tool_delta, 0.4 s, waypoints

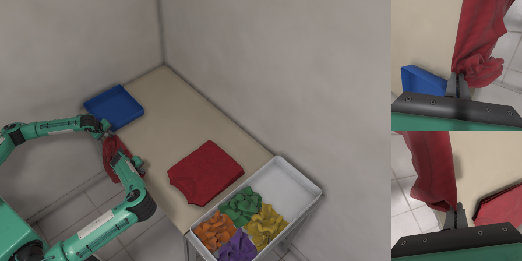R -281 1459 870, 36 88 30, 68 -47 57, 3. L -480 1461 1107, 36 89 29, -68 46 -57, 4. Base. Camera 1543, 0 79 61, 100 0 0

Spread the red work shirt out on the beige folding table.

R500504505500500500497 L499496506501500500497 B500500500
